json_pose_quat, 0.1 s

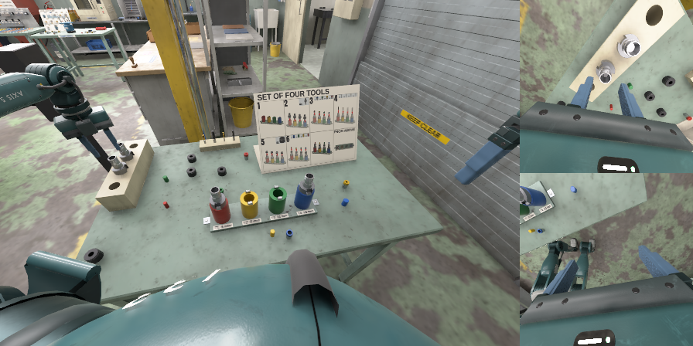R 389 -325 1100, 0 0 -100, 26 -97 0, 110. L 453 585 952, 0 0 -100, 78 -63 0, 46. Base. Head 12 46. Camera 108 17 1314, 68 14 -72, 21 -98 0
{"right": {"position": [0.389, -0.325, 1.100], "rotation": [0.000, -0.992, -0.129, 0.001], "gripper": 0.110}, "left": {"position": [0.453, 0.585, 0.952], "rotation": [0.000, -0.902, -0.432, -0.002], "gripper": 0.046}, "base": [0.000, 0.000, 0.000], "head": [0.208, 0.801]}

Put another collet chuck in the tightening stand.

{"left": {"position": [0.453, 0.588, 0.945], "rotation": [0.000, -0.898, -0.440, -0.002]}, "head": [0.206, 0.800]}
